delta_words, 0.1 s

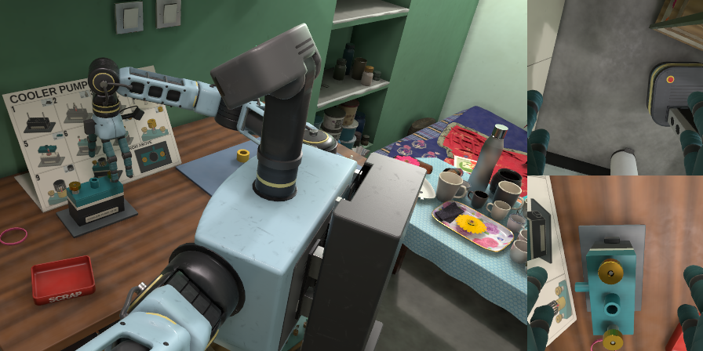R -303 659 1009, 0 100 0, 64 0 -77, 110, tips 19 -62 132, 19 63 132, -19 63 131, -19 -63 132. L -400 590 313, 0 100 0, 44 0 90, 112, tips 19 66 131, 19 -66 131, -19 -66 131, -19 66 131. Base. Camera 811, 6 55 84, 99 -11 0

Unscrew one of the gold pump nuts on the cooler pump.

R left 1 down 6 tipaway 0 close 19t500511499i500489499m500488499r500511499 L right 0 tipaway 0 B500500500
